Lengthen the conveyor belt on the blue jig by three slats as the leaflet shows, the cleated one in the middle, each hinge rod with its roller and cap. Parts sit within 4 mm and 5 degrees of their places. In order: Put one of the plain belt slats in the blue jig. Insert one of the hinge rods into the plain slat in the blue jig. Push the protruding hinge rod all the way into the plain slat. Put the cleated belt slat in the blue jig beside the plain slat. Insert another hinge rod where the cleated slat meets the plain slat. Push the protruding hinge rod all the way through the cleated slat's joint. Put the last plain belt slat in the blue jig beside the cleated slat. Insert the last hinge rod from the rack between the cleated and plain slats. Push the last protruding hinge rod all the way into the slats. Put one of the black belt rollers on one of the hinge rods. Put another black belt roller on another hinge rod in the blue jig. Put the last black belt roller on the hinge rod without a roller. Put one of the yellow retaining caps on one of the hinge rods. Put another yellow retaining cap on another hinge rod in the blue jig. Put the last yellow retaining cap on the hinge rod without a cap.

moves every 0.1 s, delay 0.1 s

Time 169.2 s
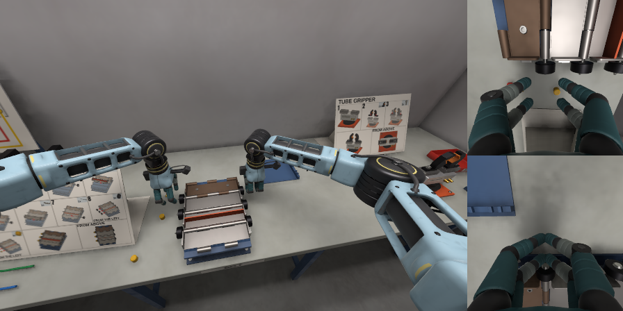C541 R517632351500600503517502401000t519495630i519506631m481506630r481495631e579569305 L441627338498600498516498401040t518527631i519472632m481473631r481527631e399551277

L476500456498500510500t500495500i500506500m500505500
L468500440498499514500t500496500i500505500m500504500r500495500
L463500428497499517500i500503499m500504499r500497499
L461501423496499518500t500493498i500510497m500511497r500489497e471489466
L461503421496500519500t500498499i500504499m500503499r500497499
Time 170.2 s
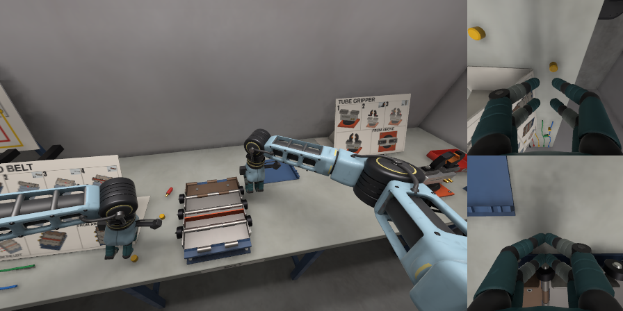C541 R517632351500600503517502401000t519495630i519506631m481506630r481495631e579569306 L417632295464593492517499402021t518519631i519482631m481482631r481518631e381550257

L498516493499500502500i500499500
L500509497
hold
hold
hold
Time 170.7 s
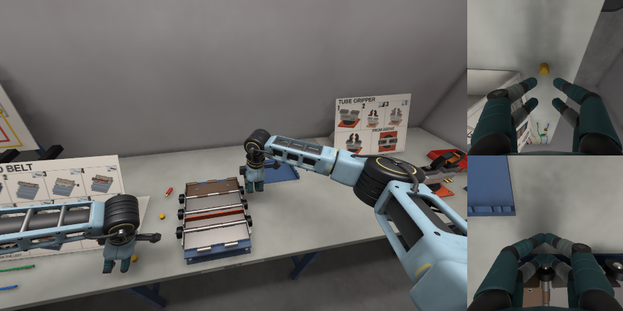C541 R517632351501600503517502401000t519495630i519506631m481506630r481495631e579569305 L416638292462592491518498402023t518520631i519480631m481481631r481519631e382551258

hold
hold
hold
L502500500
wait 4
L502504500
L503509501
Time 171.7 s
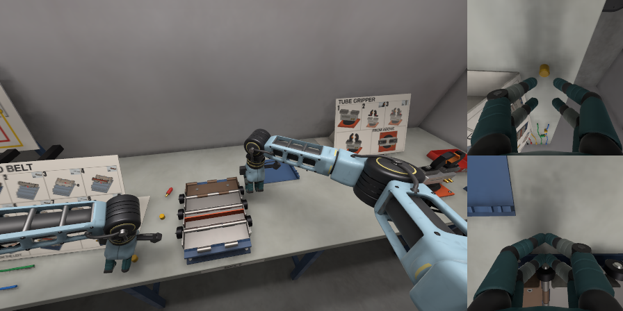C541 R517632351501600503517502401000t519495630i519506631m481506630r481495631e579569305 L416638292462592491518498402023t518520631i519480631m481481631r481519631e382551259

L503512502
L502513501
L501510500
L501507499t500496500i500505500m500505500r500495500
L501504499
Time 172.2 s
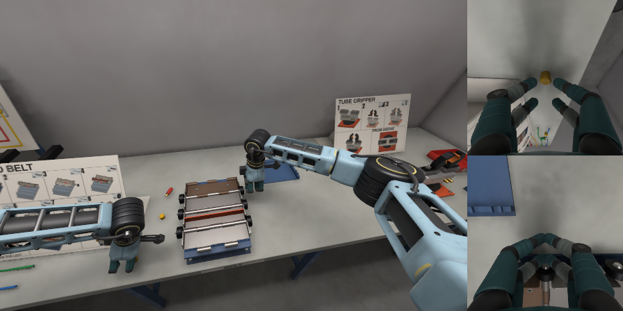C541 R517632351501600503517502401000t519495630i519506631m481506630r481495631e579569305 L417642293461592491518498402023t518519631i519480631m481481631r481519631e383553261

Lt500496500i500505500m500506500r500495500
Lt500496500i500505500m500506500r500495500
Lt500501500i500500499m500505500r500495500
Lt500499499i500502499m500502499r500499499
Lt500496498i500507497m500505497r500495497
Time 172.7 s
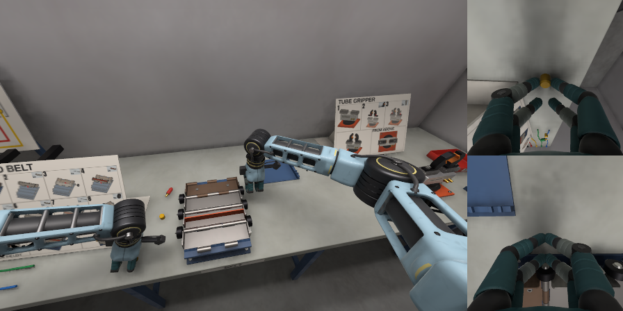C541 R517632351501600503517502401000t519495630i519506631m481506630r481495631e579569305 L417643293462592491518498402016t518516631i519484631m481489631r481512631e383554261

L500500499t500492498i500512496m500509496r500491496
Lt500491497i500514495m500510495r500490495
Lr500493497
Lr500493497
hold
hold
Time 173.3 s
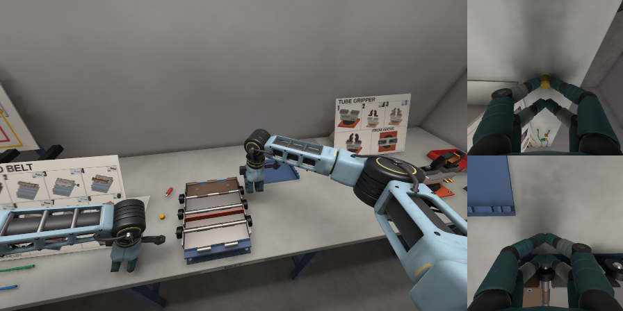C541 R517632351501600503517502401000t519495630i519506631m481506630r481495631e579569305 L417643293462592491518498402012t518514630i519486631m481494629r481507628e384554261

Lt500496499i500506498m500503499r500497499
L500498499t500501500i500501500m500501500r500501500
Lt500502500i500498500m500498500r500502500
L501497499t500504500i500496500m500496500r500504500
Lm500496500
L501498500m500496500r500504500
Li500498500m500492501r500506501
Lm500492502r500507502
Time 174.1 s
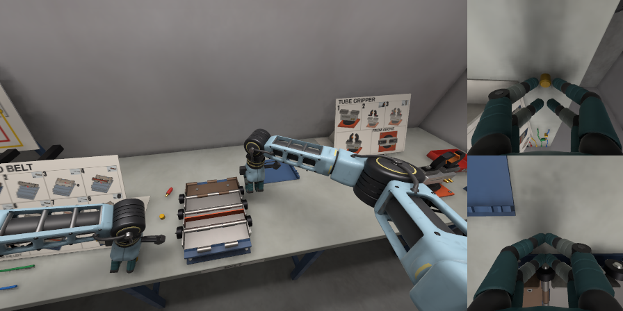C541 R517632351501600503517502401000t519495630i519506631m481506630r481495631e579569305 L417643293462592491518498402021t518519631i519482631m481489629r481512629e383553261

Lt500501500m500493502r500506502
Li500499500
Lr500503501
Lm500498500
L500500499
L499501498m500499500
L498502498t500496500i500505500m500504500r500495500
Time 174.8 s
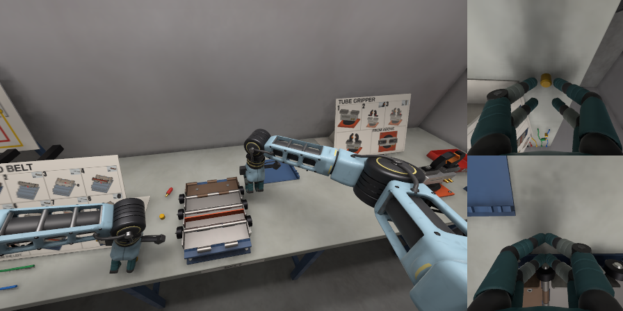C541 R517632351501600503517502401000t519495630i519506631m481506630r481495631e579569305 L417643293462592491518498402023t518520631i519480631m481480631r481519631e383553261

L498503498
L498502498t500496500i500505500m500504500r500495500
Lt500496500i500505500m500504500r500495500
Lt500501500i500499500m500504500r500495500
Li500499500m500504500r500495500
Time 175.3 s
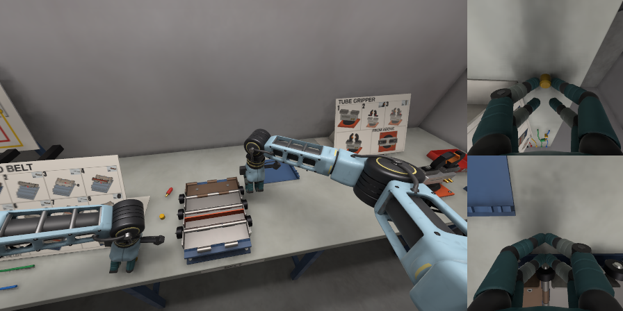C541 R517632351501600503517502401000t519495630i519506631m481506630r481495631e579569305 L416643293462592491518498402015t518515631i519485631m481486631r481513631e383554261

Lm500504500r500497500
Lt500497499i500506498m500502499r500497498
Lt500493498i500511496m500506497r500493496
Lt500491497i500515494m500510495r500489494
Lt500493498i500511496m500507497r500493497
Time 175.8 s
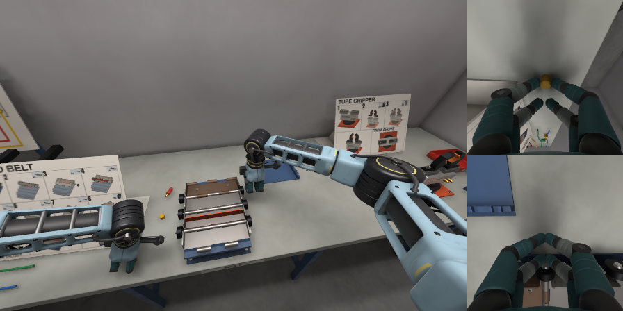C541 R517632351501600503517502401000t519495630i519506631m481506630r481495631e579569305 L416643293462592491518498402013t518515630i519486631m481492629r481506629e383554261

hold
Lt500493498i500511496
Lt500495498i500508497m500504498r500496498
Lt500498499i500503499m500501499r500499499
Lt500501500i500499500m500499500r500501500
L500498499t500503500i500497500m500497500r500503500
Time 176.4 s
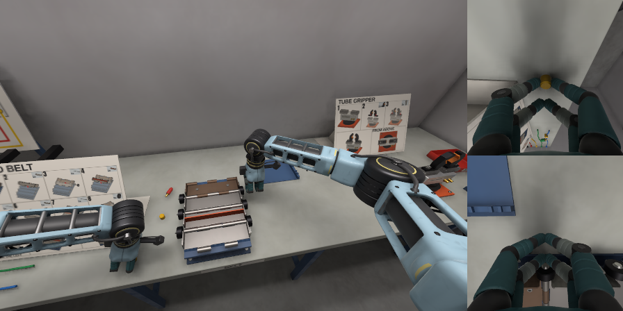C541 R517632351501600503517502401000t519495630i519506631m481506630r481495631e579569305 L416643293462592491518498402015t518516630i519485631m481491629r481506628e383554261

Lt500504500i500496500m500496500r500504500
L501497499
Lt500501500m500494501r500508501
Lm500494501r500509502
Li500499500m500494502r500508502
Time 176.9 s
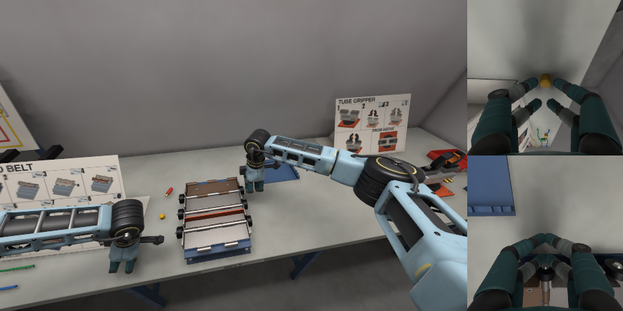C541 R517632351501600503517502401000t519495630i519506631m481506630r481495631e579569305 L416643293462592491518498402022t518519630i519482631m481485629r481514629e383553260

hold
Lt500500501i500499500m500497501r500503501
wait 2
L499501499r500501500
L498502499t500494500i500505500m500504500r500496500
hold
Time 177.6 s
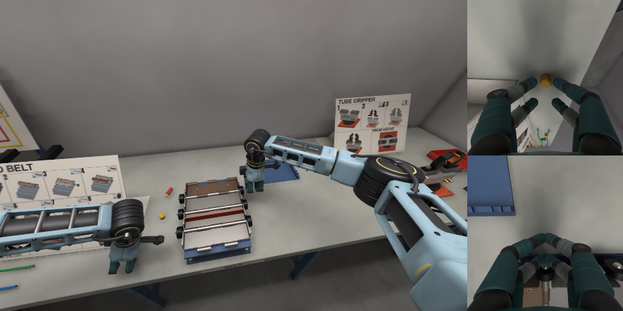C541 R517632351501600503517502401000t519495630i519506631m481506630r481495631e579569305 L416643293462592491518498402021t518518631i519481631m481481631r481518631e383554260

L498502499t500494499m500504500r500496500
Lt500499499i500499500m500504500r500496500
Lm500504500r500496500
Lm500504500r500496500
L500500499i500501500m500501500r500499500
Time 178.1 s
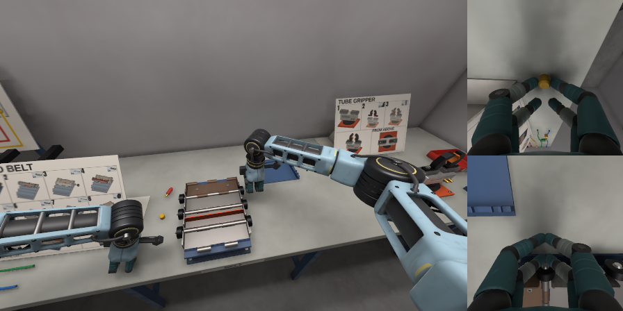C541 R517632351501600503517502401000t519495630i519506631m481506630r481495631e579569305 L416644293462592491518498402016t518515631i519483631m481488631r481512631e383554260

Lt500497499i500507498m500504498r500496498
Lt500493498i500511496m500508496r500492496
Lt500496499i500507498m500505498r500495498
Lt500496499
Li500506498
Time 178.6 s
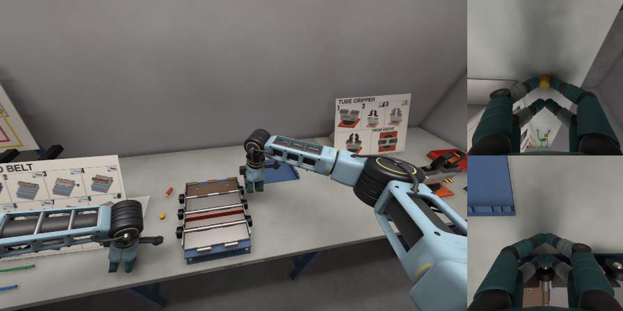C541 R517632351501600503517502401000t519495630i519506631m481506630r481495631e579569305 L416644293462592491518498402013t518514631i519484631m481493629r481507629e383554260

Li500507498
Lt500495498i500508497m500503499r500497499
hold
Lt500494498
Li500509497
Lm500503499r500497499
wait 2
R500500499499500500500 L501487500i500510497m500504498r500496498
R499500499 L504474502t500494498
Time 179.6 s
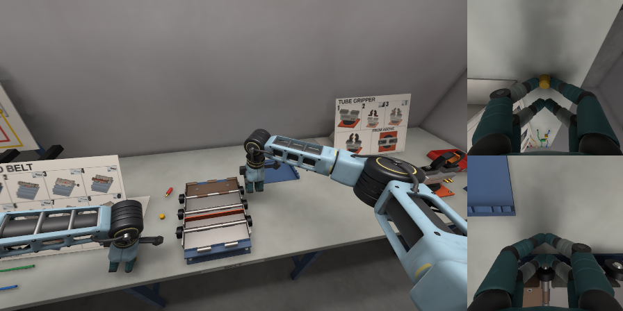C541 R517632351501600502517502401000t519495630i519506631m481506630r481495631e579569305 L416643293462592491518498402013t518513630i519485631m481493629r481506629e383554260

L514458512500500499500
L525448524t500493498i500511496m500505498r500495498
L535444536500500498500t500492497i500512495m500506497r500494497
R501500500 L540445546500500498500i500513495
L544454554500500497500
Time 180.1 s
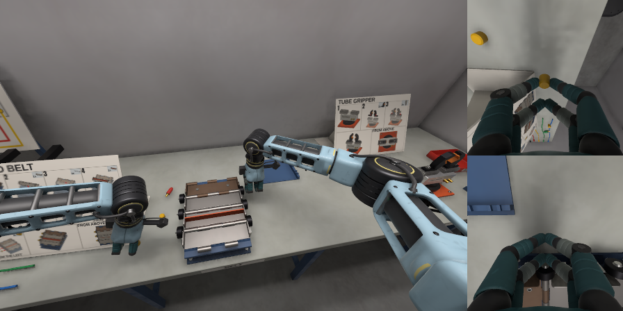C541 R517632351501600502517502401000t519495630i519506631m481506630r481495631e578570306 L424625302463593491518498402012t518513630i519485631m481494628r481506628e387547265

L545464560501500497500
L544476566501500496500
L541486571501500496500
L535494575502500495500
L529499575502501495500
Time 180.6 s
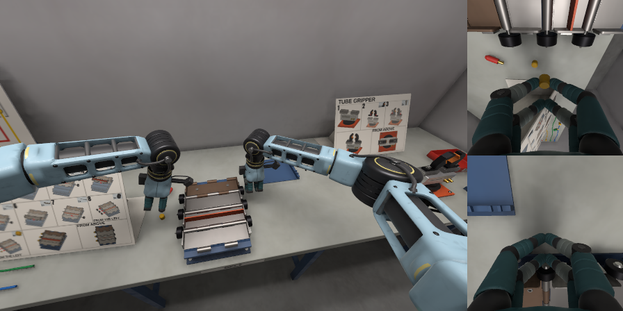C541 R517632351501600502517502401000t519495630i519506631m481506630r481495631e578569306 L440616328467594491518497402012t518513630i519485631m481494628r481506628e405545281

L520505568
L512510557503501497500
L506514537
L503514520
L500512508502500499500
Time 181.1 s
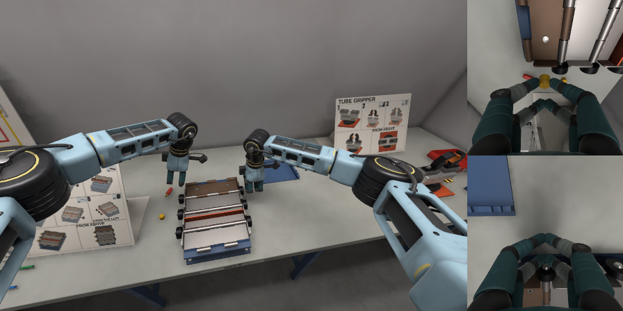C541 R517632351501600502517502401000t519495630i519506631m481506630r481495631e578569305 L446619348471595492518497402012t518513630i519485631m481494628r481506628e421551288

L499508502
hold
hold
hold
hold
hold
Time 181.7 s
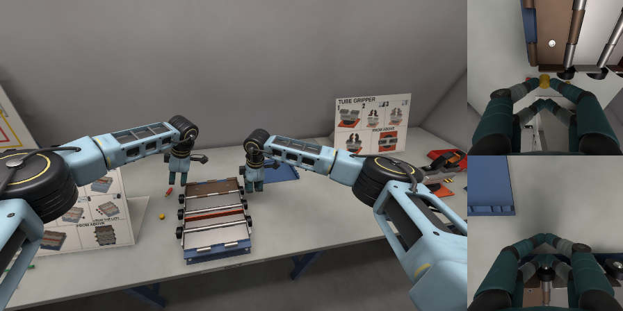C541 R517632351500600502517502401000t519495630i519506631m481506630r481495631e578569305 L446621349472596493518498402012t518513630i519485631m481494628r481506628e422552288

hold
L499500498
hold
hold
L499499498
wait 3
R498499498 L500503499
R496499498 L500506499500500501500
R494499497 L499508499
R494500497501500500500 L498507499
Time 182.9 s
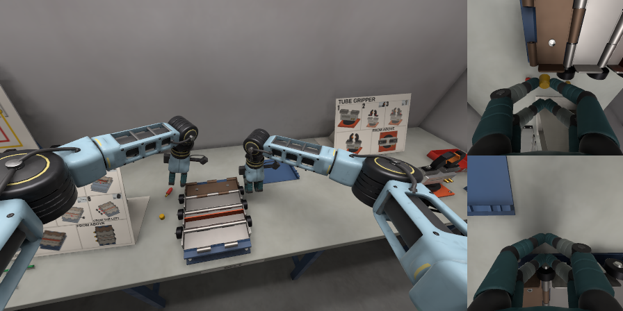C541 R516632350500600502517502401000t519495630i519506631m481506630r481495631e578569306 L446622349472596493518498402012t518513630i519485631m481494628r481506628e422553289

L497507499
L497506499
L497507498
L497508498
L499508499
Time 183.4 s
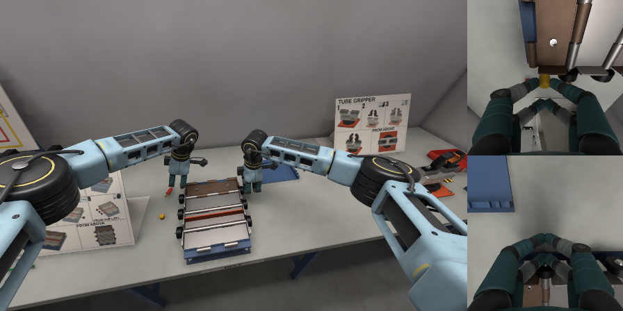C541 R515632350501600502516502401000t519495630i519506631m481506630r481495631e577570306 L445625349471595493518498402012t518513630i519485631m481494628r481506628e422554289

L500508499
L501506499
L501504499
L501503499
L499503498501501498500
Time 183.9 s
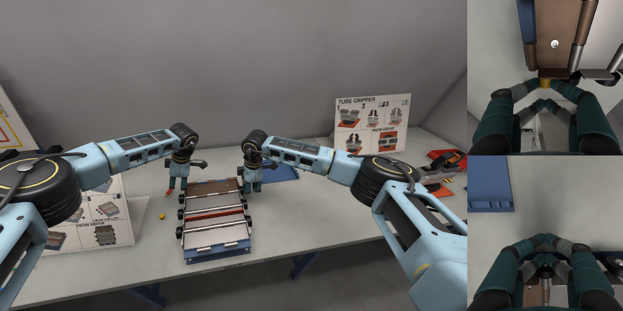C541 R515632350500600502517502401000t519495630i519506631m481506630r481495631e577570306 L445628349471595493518498402010t518512630i519486630m481494628r481506628e422555289

L488503494502501491500
L476505488503500483500
L468509477504500478500
L469512467504500477500
L480512466503500483500
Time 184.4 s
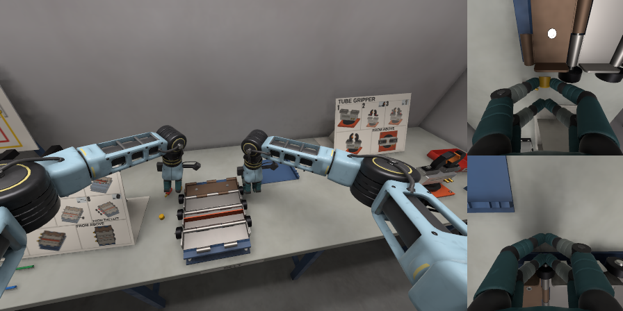C541 R515632350500600502517502401000t519495630i519506631m481506630r481495631e577570305 L439630346486599496517498401012t518513630i519485631m481494628r481506628e405556282

L492509472
L500506482
L503504489
hold
hold
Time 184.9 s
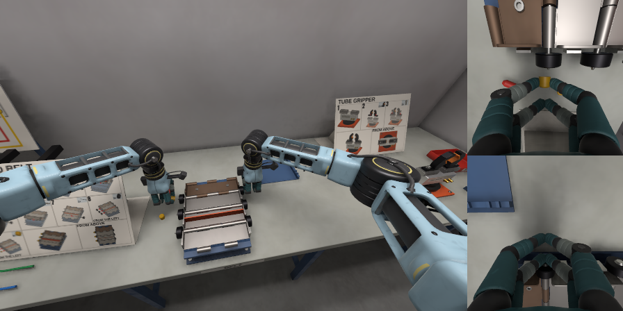C541 R515632350500600502517502401000t519495630i519506631m481506630r481495631e577570306 L437634337498600498516499401012t518513630i519485631m481494628r481506628e397557276

hold
hold
hold
L501499499t501488495i499518492m500512494r500488494
L503499499499500499500t501486494i499521490m500515492r500485492
L505498498i499522490
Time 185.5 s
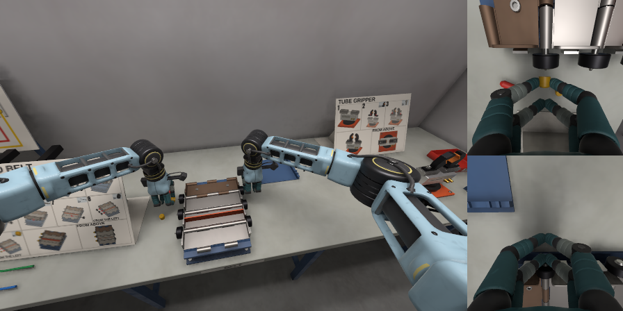C541 R515632350501600502517502401000t519495630i519506631m481506630r481495631e577570306 L437634337498600498517498401011t519513630i519485631m481494628r481505628e397557276

L507498498t500486494i499522490
L508498499
L508498499
L508500500e506497504
L507501500
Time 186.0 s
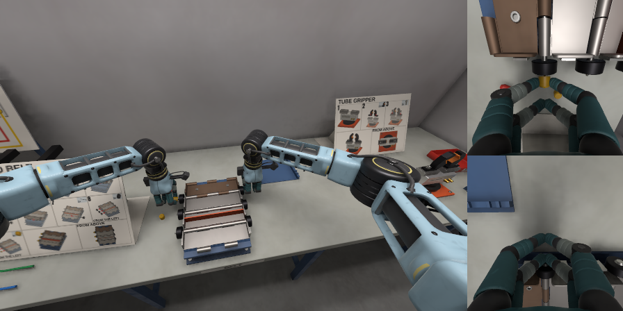C541 R515632350501600502517502401000t519495630i519506631m481506630r481495631e577570306 L440634337499600497516497401011t519512630i519485631m481494628r481505628e399557277

L507502501
L508502501
L508501501
L508501500
hold
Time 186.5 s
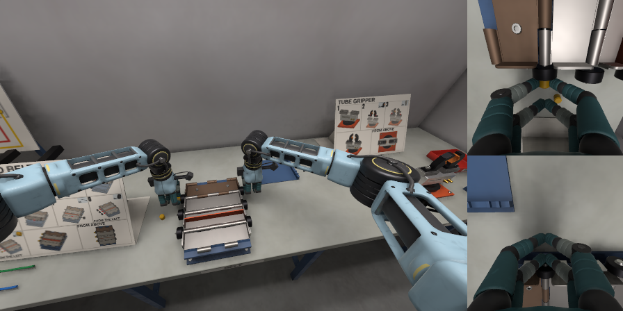C541 R515633350501600502517502401000t519495630i519506631m481506630r481495631e577570306 L442635338499600497517497401011t519512630i519485631m481494628r481505628e401557279

hold
R500500499 L500500499
hold
hold
R500499499
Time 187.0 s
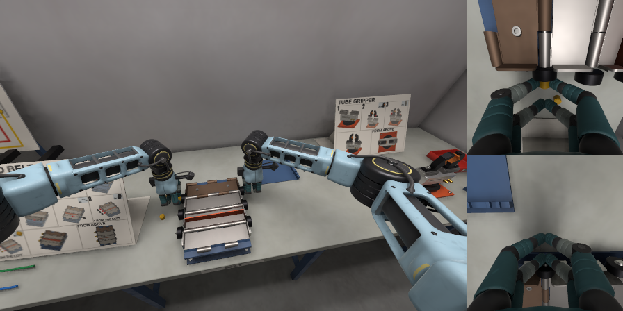C541 R516633350501600502517502401000t519495630i519506631m481506630r481495631e577570306 L443635338499600497517497401011t518512630i519485631m481494628r481505628e401557279

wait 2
L500500499t500490496i500517493m500511495r500489495
L499499498t500496499i500506498m500504498r500496498
L498499498t500501500i500499500m500499500r500501500
L498497498t500503500i500497500m500497500r500503500
R501500499 L496492497t500505500i500495500m500495500r500505500
R504500499 L494486497501499501500t500507500i500494500m500490501r500510501
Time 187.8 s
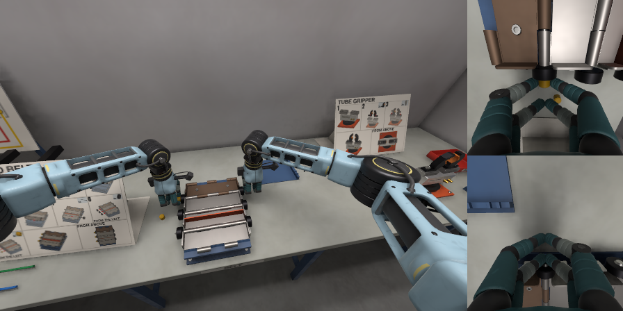C541 R516633350500600502517502401000t519495630i519506631m481506630r481495631e577570306 L442634337499600497516497401018t519516630i519482631m481491629r481508629e400557278

R506500499 L492480497t500505500i500496500m500490502r500511502
R508500499 L491478497i500499500m500492502
R507500500 L493483498i500501500m500495501r500505501
L496490498500500500500m500497501r500503501
hold
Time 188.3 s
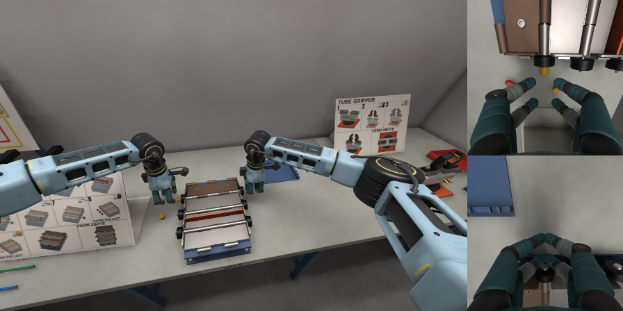C541 R518633350500600502517502401000t519495630i519506631m481506630r481495631e579570305 L439628337498600498517498402026t519521631i519479631m481481631r481519631e397554276

hold
L500499499m500499500
Lt500500501
hold
hold
hold
L501500499
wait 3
L497501495497491501500t500498500i500501500m500501500r500499500
L494503491494480503500t500499500
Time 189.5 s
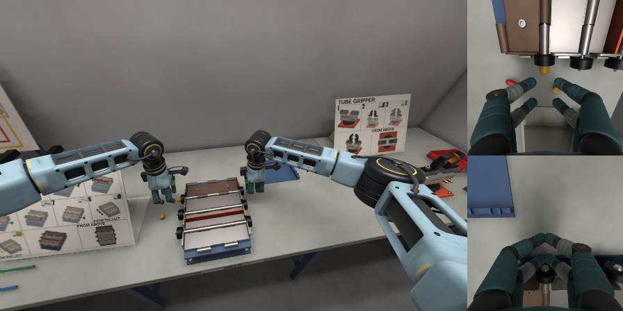C541 R518633351500600502517502401000t519495630i519506631m481506630r481495631e579570305 L439628337498600498517498402025t519521631i519479631m481479631r481520631e398554276

L489507485489464507500
L486510480486452511500
L484512477484444515500
L483513475484442518500
L484515477486447520500
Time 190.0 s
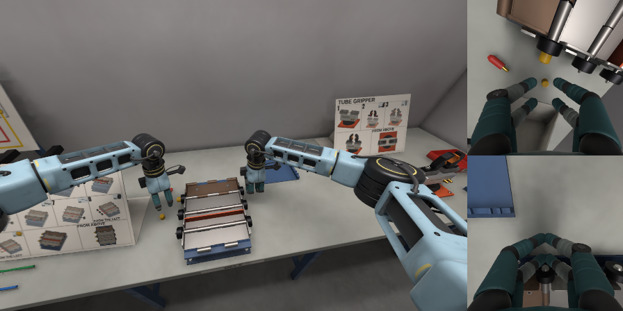C541 R518633351501600502517502401000t519495630i519506631m481506630r481495631e579570305 L435630330493598480565489425023t519520631i519480631m481480631r481519631e400556278

L486517480489455519500
L491518486493469514500e512509508
L494517492e510507507
L498513496
L499509498
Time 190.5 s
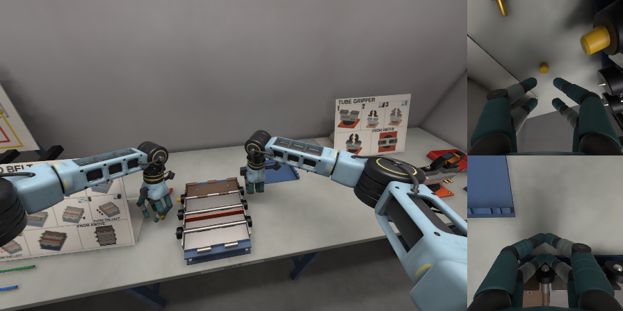C541 R518633350501600502517502401000t519495630i519506631m481506630r481495631e579570305 L431637323489592463594498465023t519520631i519480631m481480631r481519631e404558281

hold
L500502499500500500500
L500500499
hold
hold
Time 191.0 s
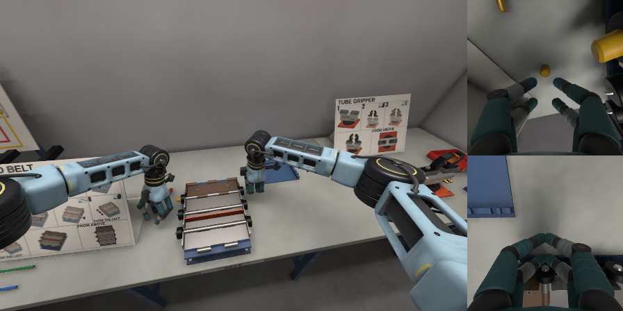C541 R518633350501600502517502401000t519495630i519506631m481506630r481495631e579570305 L431638323489592463594498466023t519520631i519480631m481480631r481519631e404559281

L500504499
L500510500
L499513500
L500514500
L500511500
Lt500494500i500505500m500505500r500495500
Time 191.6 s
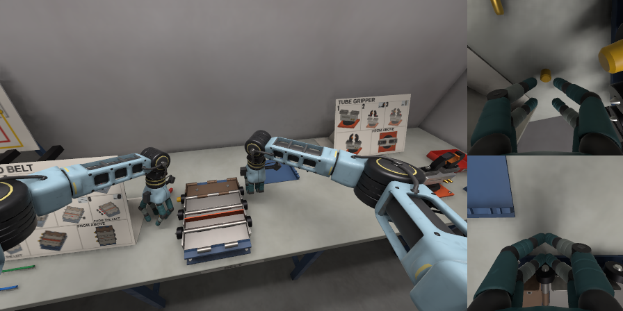C541 R518633350501600502517502401000t519495630i519506631m481506630r481495631e579570305 L431642323488592462594498466023t519520631i519480631m481480631r481519631e406561281

L500504499
L500503499t500494499i500505500m500505500r500495500
Lt500494499i500505500m500505500r500495500
Lt500499500i500499500m500505500r500495500
R500499499 Lm500505500r500496500
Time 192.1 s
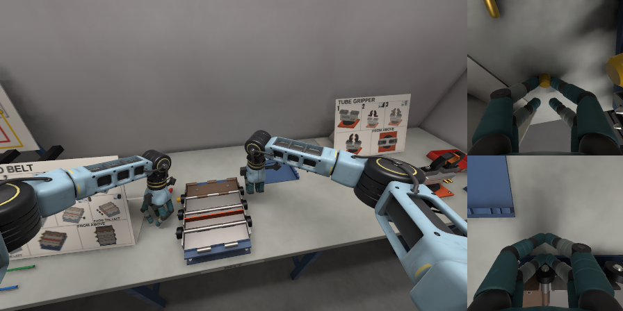C541 R518633351500600502517502401000t519495630i519506631m481506630r481495631e579570305 L431644323489592463594498466014t518514631i519484632m481487631r481513631e406562282

Lt500497499i500505498m500502499r500498499
L500500499t500494497i500512496m500506497r500494497
Lt500491496i500516494m500510495r500490495
hold
Lt500491497
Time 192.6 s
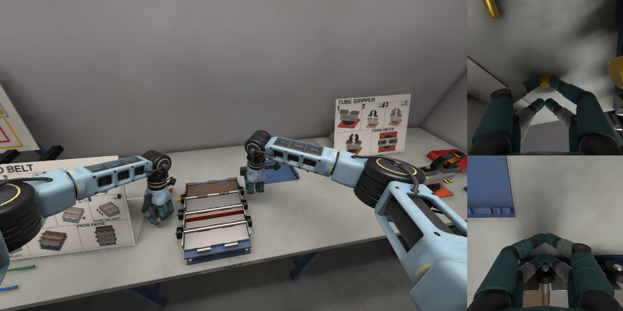C541 R518633350501600502517502401000t519495630i519506631m481506630r481495631e579570305 L431644323489592463594498466012t518513631i519485631m481493629r481506629e406562282

Li500514495
hold
R501499497 L500497499
R504499486 L501486499500501500500
R507499474 L504470501500503499500
R511499461 L514451507501509498500
R512499455 L526436515503518497500
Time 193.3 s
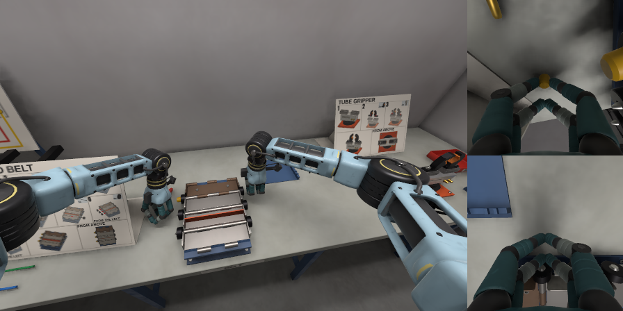C541 R519633346500600503517503401000t519495630i519506631m481506630r481495631e584570303 L432640324488592463593498465012t518512631i519485631m481494628r481506629e405559281

R506499461 L538433526504531495500
R499499473 L543440536505544494500
R495499485 L541458544505554494500
L533477546505560496500
R497500497 L518494542504557498500
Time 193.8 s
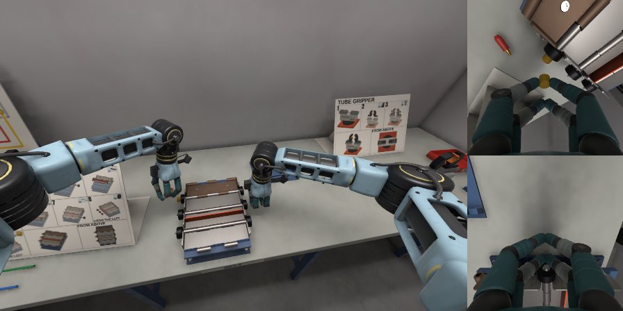C541 R520632335500600503517503401000t519495630i519506631m481506630r481495631e588570301 L444618337480595476566495425012t518512631i519485631m481494628r481506629e417551287

L505504534504550500500
L499511522503535501500
L498514512502521501500
L499513505
L500509501
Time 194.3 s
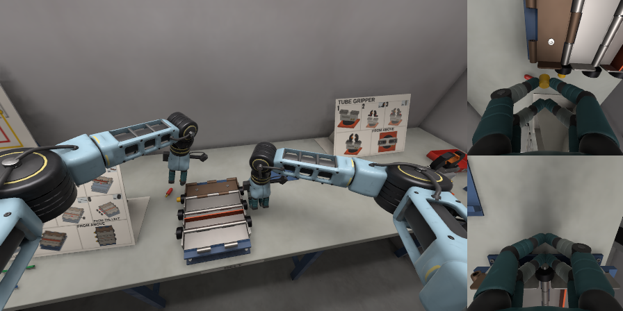C541 R520633335500600502517502401000t519495630i519506631m481506630r481495631e588570301 L446620349472596492519497402012t518512631i519485631m481494628r481506629e422552289

L500505500
R500499499
hold
hold
hold
hold
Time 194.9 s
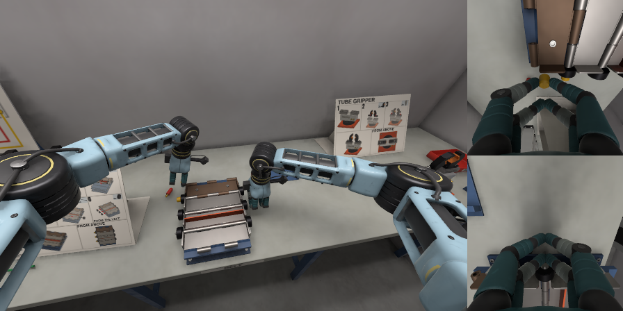C541 R520632335500600502517502401000t519495630i519506631m481506630r481495631e588570301 L446622349471596493517498401012t518512631i519485631m481494628r481506629e423553289

L499500498
hold
hold
L499499498
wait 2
R498499499 L499502498
R495499498 L498504498500499500500
R494499498 L498506497
R493499498 L497507498
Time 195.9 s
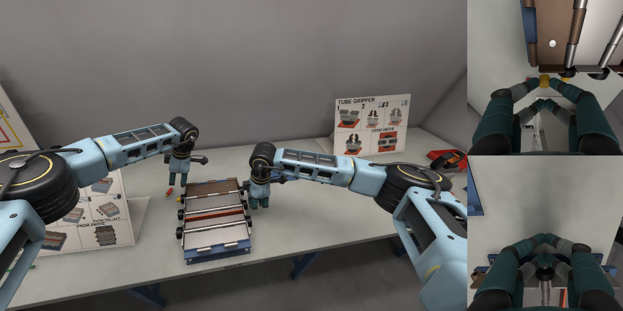C541 R519632335500600502517502401000t519495630i519506631m481506630r481495631e587570301 L446623349471596493517498402012t518512631i519485631m481494628r481506629e422553289

L497506498
L497506498
L497506498
L498507498
L499508498
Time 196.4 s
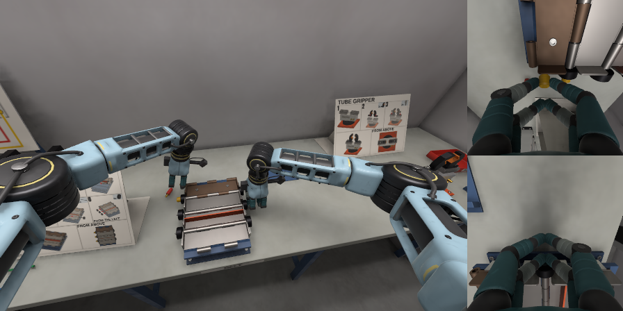C541 R518632335501600502517502401000t519495630i519506631m481506630r481495631e586570302 L444625349471596493518498402012t518512631i519485631m481494628r481506629e421554289

L500508499
L501507499
L501505499
hold
L499502498501500499500
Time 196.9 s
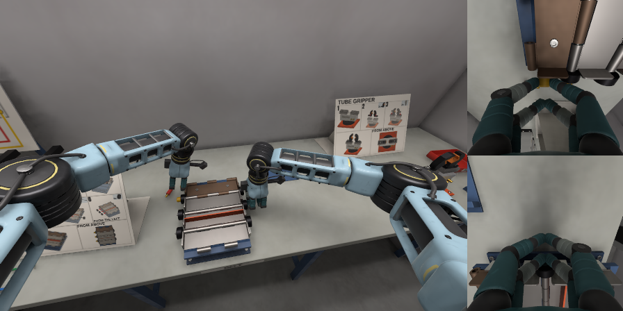C541 R518632335501600502517502401000t519495630i519506631m481506630r481495631e586570302 L444628349471596493518498402012t518512631i519485631m481494628r481506629e422556289

L489502495501500493500
L478503490503500487500
L468503479503500480500e438497473
L466503466504500477500
L476504454503500481500
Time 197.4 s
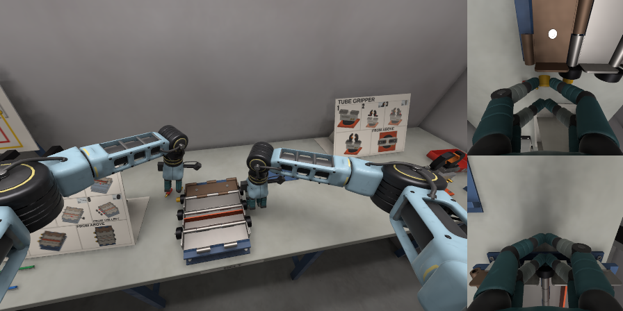C541 R518633334500600502517502401000t519495630i519506631m481506630r481495631e586570301 L439630346484599495518498402012t518512631i519485631m481494628r481506629e406555282

L489506446502500487500
L503508444
L510509447
L511508458
L509507471
